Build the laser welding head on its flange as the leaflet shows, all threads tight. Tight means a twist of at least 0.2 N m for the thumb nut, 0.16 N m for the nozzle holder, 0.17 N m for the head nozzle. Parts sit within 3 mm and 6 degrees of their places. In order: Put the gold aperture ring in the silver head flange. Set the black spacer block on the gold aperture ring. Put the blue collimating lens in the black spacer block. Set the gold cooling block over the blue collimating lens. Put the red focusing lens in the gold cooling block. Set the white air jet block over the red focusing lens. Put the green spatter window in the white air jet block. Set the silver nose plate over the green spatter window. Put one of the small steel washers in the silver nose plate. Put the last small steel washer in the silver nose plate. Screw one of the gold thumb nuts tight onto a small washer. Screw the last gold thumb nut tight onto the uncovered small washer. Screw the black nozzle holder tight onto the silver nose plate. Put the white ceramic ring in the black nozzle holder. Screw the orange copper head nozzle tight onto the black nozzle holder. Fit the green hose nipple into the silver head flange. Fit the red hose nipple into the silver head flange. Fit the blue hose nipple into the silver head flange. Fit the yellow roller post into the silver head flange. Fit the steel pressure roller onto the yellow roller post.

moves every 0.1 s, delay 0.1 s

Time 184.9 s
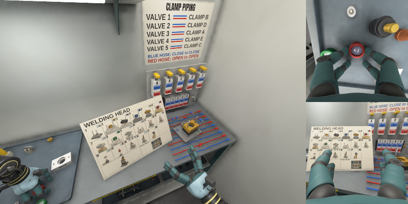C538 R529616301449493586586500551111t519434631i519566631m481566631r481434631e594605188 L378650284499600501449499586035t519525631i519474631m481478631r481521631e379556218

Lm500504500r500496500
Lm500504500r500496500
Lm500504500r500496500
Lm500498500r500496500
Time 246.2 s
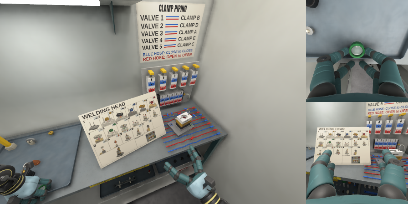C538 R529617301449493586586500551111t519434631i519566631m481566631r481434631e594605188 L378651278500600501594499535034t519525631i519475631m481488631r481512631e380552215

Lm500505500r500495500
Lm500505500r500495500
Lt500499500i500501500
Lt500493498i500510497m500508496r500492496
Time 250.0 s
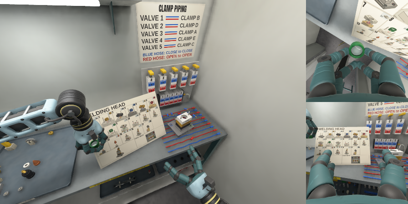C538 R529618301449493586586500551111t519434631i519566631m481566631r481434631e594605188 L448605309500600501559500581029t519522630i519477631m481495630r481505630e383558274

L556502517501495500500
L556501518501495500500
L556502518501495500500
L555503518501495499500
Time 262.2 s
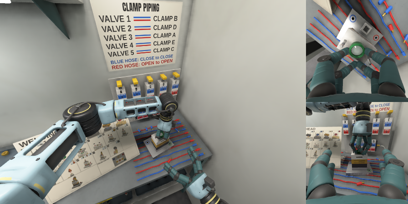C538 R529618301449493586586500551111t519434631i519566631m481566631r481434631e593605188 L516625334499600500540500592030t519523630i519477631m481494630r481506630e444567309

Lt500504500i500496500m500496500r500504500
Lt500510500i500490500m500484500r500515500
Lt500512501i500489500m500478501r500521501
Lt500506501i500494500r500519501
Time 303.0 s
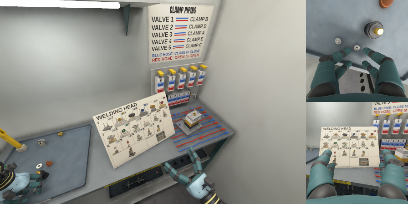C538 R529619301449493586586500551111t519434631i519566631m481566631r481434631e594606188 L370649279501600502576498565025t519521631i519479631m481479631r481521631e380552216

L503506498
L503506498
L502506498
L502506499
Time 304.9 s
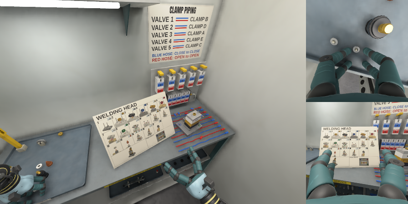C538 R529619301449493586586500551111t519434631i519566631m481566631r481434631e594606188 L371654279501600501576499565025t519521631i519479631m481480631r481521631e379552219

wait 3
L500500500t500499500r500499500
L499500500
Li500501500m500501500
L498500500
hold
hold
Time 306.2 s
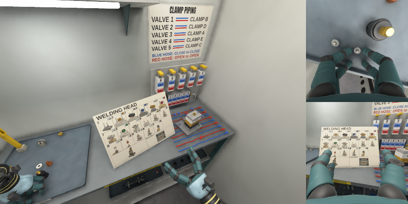C538 R529619301449493586586500551111t519434631i519566631m481566631r481434631e594606188 L370654279501600501576499565016t519516631i519484631m481484631r481516631e379552219

Lt500495500i500505500m500505500r500495500
Lt500495500i500505500r500495500
Lt500501500i500499500m500504500
Lt500501499m500505500r500495500
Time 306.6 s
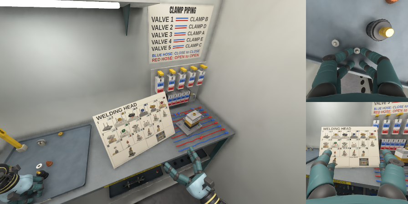C538 R529619301449493586586500551111t519434631i519566631m481566631r481434631e594606188 L370654279501600501576499565012t519514632i519485632m481488631r481512631e379552219

Li500499499r500495500
Lm500505500
Lm500505500r500495500
Lt500501500m500502500r500498500
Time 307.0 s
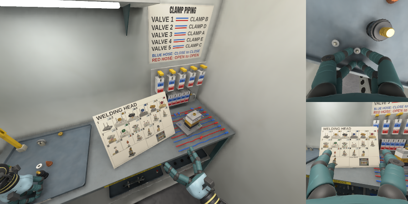C538 R529619301449493586586500551111t519434631i519566631m481566631r481434631e594606188 L370654279501600501576499565015t519515631i519484631m481493631r481507631e379552219

Lt500496499i500506498m500505497r500495497
Lt500492497i500513496m500511494r500488494
Lt500489496i500516494m500515492r500485492
hold
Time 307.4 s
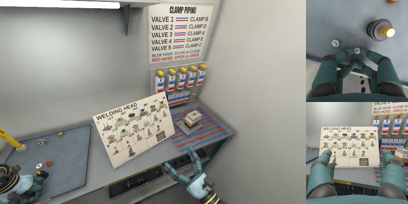C538 R529619301449493586586500551111t519434631i519566631m481566631r481434631e594606188 L370654279501600501576499565010t519514630i519487630m481494630r481506630e379552219

hold
L501499500
L501498500
L501497500
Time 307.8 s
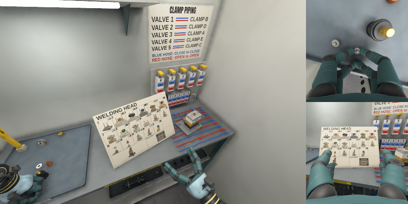C538 R529619301449493586586500551111t519434631i519566631m481566631r481434631e594606188 L370654279501600501576499565009t519513630i519487630m481494630r481505630e379552219

L501497500
L501496500
L500497499t500493498i500508497m500512494r500487494
L500496499t500493497i500509496m500514493r500486493
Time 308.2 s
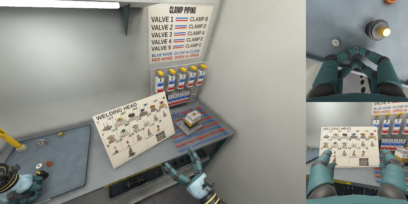C538 R529619301449493586586500551111t519434631i519566631m481566631r481434631e594606188 L370653279501600501576499565003t519511629i519492628m481494630r481505630e379552218

L500495499
L500493499i500510496r500485493
L500492499t500494498i500510495
L501491500i500511495
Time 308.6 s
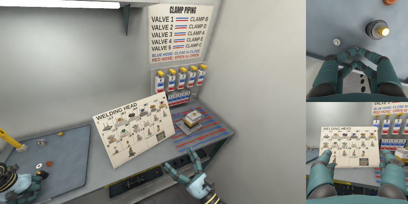C538 R529619301449493586586500551111t519434631i519566631m481566631r481434631e594606188 L370651279501600501576499565002t519509629i519491629m481494630r481505630e380552218

L501492500i500512494
L501494500m500515493
L501496500
hold
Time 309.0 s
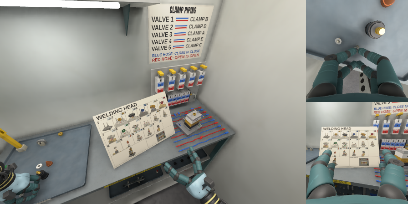C538 R529619301449493586586500551111t519434631i519566631m481566631r481434631e594606188 L370649279501600501576499565002t519509629i519491629m481494630r481505630e380551217

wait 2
L501500500499500501500
L501500500498500502500
L502500500497500504500
L502500501496500505500
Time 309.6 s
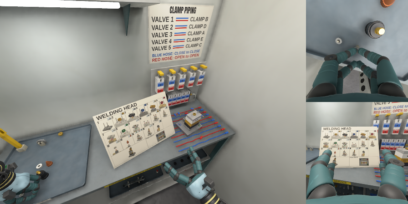C538 R529619301449493586586500551111t519434631i519566631m481566631r481434631e594606188 L370649279500600500576500565002t519509629i519491629m481494630r481505631e380551218

L503501501494500507500t500496499i500513493r500485492
L503502501493499508500
L504502501492500510500
L504502501491500511500
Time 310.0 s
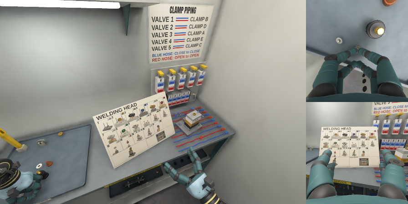C538 R529619301449493586586500551111t519434631i519566631m481566631r481434631e594606188 L370649279493600494575510565002t519510629i519492629m481494630r481505631e378550222

L504502502491500511500
L503502501491500510500
L503502501492500509500
L502501501493500508500
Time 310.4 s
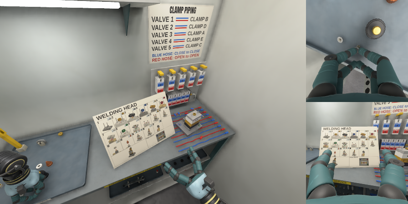C538 R529619301449493586586500551111t519434631i519566631m481566631r481434631e594606188 L371650279481597483573526563002t519510629i519492629m481494630r481505631e377551229

L502501501495500506500
L502501501497500505500
L502501500498500503500
hold
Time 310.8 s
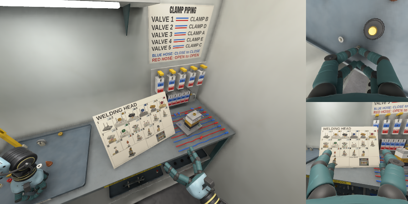C538 R529619301449493586586500551111t519434631i519566631m481566631r481434631e594606188 L371651280475594479571533562002t519510629i519492629m481494630r481505631e376552232

hold
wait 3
L500500500
L499500500
L499501500
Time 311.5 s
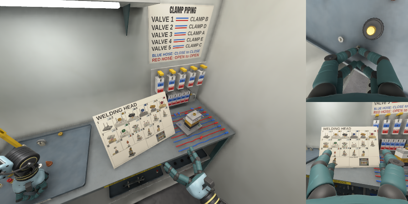C538 R529619301449493586586500551111t519434631i519566631m481566631r481434631e594606188 L371651280474594478571533562002t519510629i519492629m481494630r481505631e376552233

hold
L500502500
L501502500
L501502499
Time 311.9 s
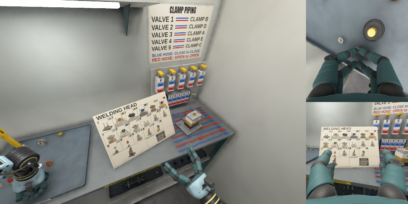C538 R529619301449493586586500551111t519434631i519566631m481566631r481434631e594606188 L371652280474594478571533562002t519510629i519492629m481494630r481505631e376552233

L501502499
L501502499
L501502499
hold
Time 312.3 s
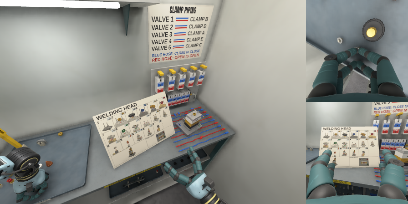C538 R529619301449493586586500551111t519434631i519566631m481566631r481434631e594606188 L371653280474594478571533562002t519510629i519492629m481494630r481505631e376552234

L501501499
Li500514493
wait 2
L500500499502500498500
L500500499504500495500t500496499i500510495m500512495r500488495e502500488
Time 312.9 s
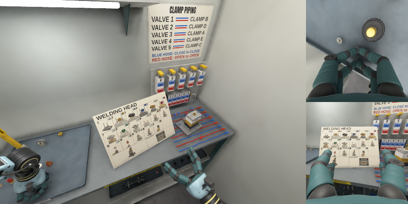C538 R529619301449493586586500551111t519434631i519566631m481566631r481434631e594606188 L371653280475595479571532562002t519510630i519492629m481494630r481505631e376552234

Re500500500 L499499499507500492500t500499499i500504498m500504498r500496498
L499499498509500490500t500501500i500499500m500499500r500501500e504498477
L499499498510500489500t500503500i500497500m500497500r500503500
L498499498510500488500t500501500i500499500m500499500r500500499
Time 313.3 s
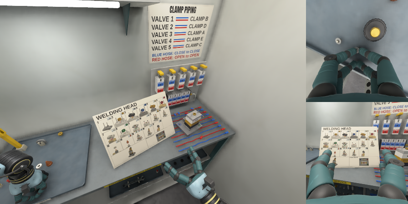C538 R529619301449493586586500551111t519434631i519566631m481566631r481434631e594606188 L371653280484598487574521564005t519512630i519491629m481492631r481507631e377551228

L499500498510500488500t500502500i500497500m500498499r500502499
L498499498509500489500t500506500i500493501m500492500r500508500
L499499499509500491500t500507501i500489502m500489500r500512501
L499499499508500492500t500504501i500488502
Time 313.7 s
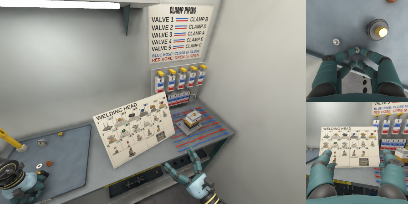C538 R529619301449493586586500551111t519434631i519566631m481566631r481434631e594606188 L371653279496600497575506565016t519518630i519485630m481486631r481513631e378551222

Li500495501
Lt500500501i500499501r500503500
Lt500501500
Lt500501500
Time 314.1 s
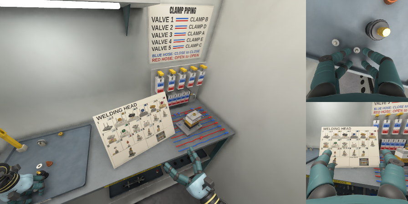C538 R529619301449493586586500551111t519434631i519566631m481566631r481434631e594606188 L370653279500600501576499566023t519519631i519480631m481481631r481519631e379551220

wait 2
L501500499t500499500
L501501499t500499500i500501500r500498500
L501502499t500497499i500507498m500506498r500493498
L501502499t500501500i500501500m500500501r500499500
L501502499t500497499i500505498m500505499r500495498
